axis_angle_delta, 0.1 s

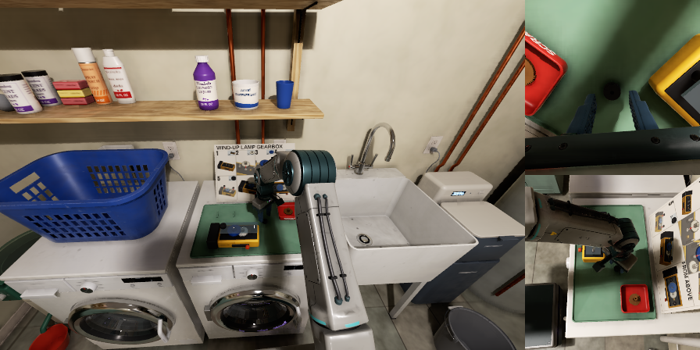R 639 77 49, 0 0 -100, -68 73 0, 42. Base. Camera 12 142 715, 82 -7 -57, -9 -100 0

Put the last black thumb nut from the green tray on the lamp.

position: 0.0 -0.1 -1.3; rotation: -0.01 0.44 0.90 0.1; gripper: 4.0
base: 0.0 0.0 0.0
